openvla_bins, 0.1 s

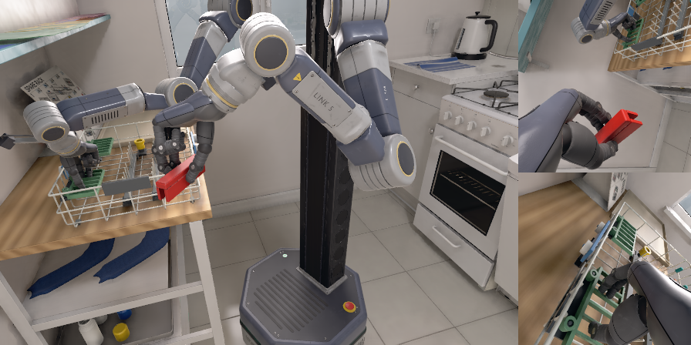R -475 20 861, 6 86 51, -27 -48 84, 42, tips 15 18 124, 24 75 125, 7 75 125, -10 43 56, -22 42 51. L -126 -1 515, -17 96 23, 92 24 -30, 15, tips 16 -31 124, 25 -59 126, 6 -61 125, -10 -43 56, -22 -41 51. Base. Camera 1328, -6 -86 -50

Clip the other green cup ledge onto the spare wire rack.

128 127 128 128 128 128 72 128 125 128 128 129 128 127 130 129 128 128 128 128 128 128 128 128 128 128 128 128 0 128 128 128 128 128 128 128 128 128 128 128 128 128 128 128 128 128 128
